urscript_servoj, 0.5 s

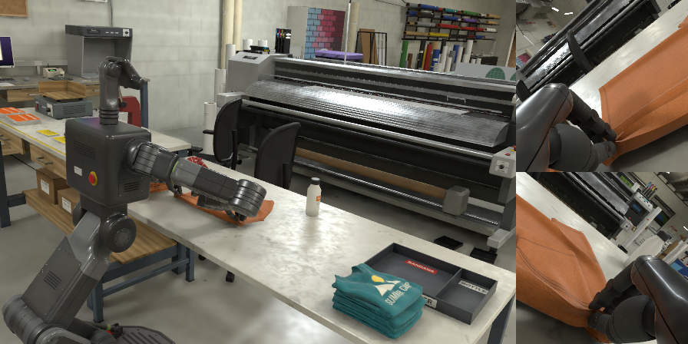R joints 66 67 -104 134 -13 -69 100, 422 -230 34, 43 0 -90, 90 0 43, 0, tips 16 39 125, 22 53 126, 2 50 127, -13 47 122, -28 49 109. L joints 52 47 -89 133 -12 -86 90, 418 134 35, 44 0 -90, -90 -1 -44, 0, tips 16 -39 124, 23 -52 126, 5 -49 125, -13 -47 122, -28 -49 109. Torso joints 282. Base. Camera -809 -1375 778, 72 62 -31, 66 -75 6
servoj([1.1590, 1.1613, -1.8130, 2.3465, -0.2196, -1.1974, 1.7476]) # right
rq_move(255) # right
set_thumb([0.016, 0.039, 0.125]) # right
set_index([0.022, 0.053, 0.126]) # right
set_middle([0.002, 0.050, 0.127]) # right
set_ring([-0.013, 0.047, 0.122]) # right
set_little([-0.028, 0.049, 0.109]) # right
servoj([0.9139, 0.8214, -1.5498, 2.3277, -0.2176, -1.5075, 1.5755]) # left
rq_move(255) # left
set_thumb([0.016, -0.039, 0.124]) # left
set_index([0.023, -0.052, 0.126]) # left
set_middle([0.005, -0.049, 0.125]) # left
set_ring([-0.013, -0.047, 0.122]) # left
set_little([-0.028, -0.049, 0.109]) # left
set_torso([0.282])
set_base([0.000, 0.000, 0.0000])

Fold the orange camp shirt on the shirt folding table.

servoj([1.1331, 1.1950, -1.8498, 2.3957, -0.2933, -1.2197, 1.7650]) # right
set_thumb([0.019, 0.071, 0.110]) # right
set_index([0.019, 0.035, 0.118]) # right
set_middle([0.005, 0.040, 0.121]) # right
set_ring([-0.013, 0.048, 0.122]) # right
set_little([-0.028, 0.050, 0.109]) # right
servoj([0.8783, 0.8306, -1.5679, 2.3677, -0.2654, -1.5407, 1.5824]) # left
set_thumb([0.018, -0.068, 0.111]) # left
set_index([0.019, -0.033, 0.118]) # left
set_middle([0.004, -0.042, 0.121]) # left
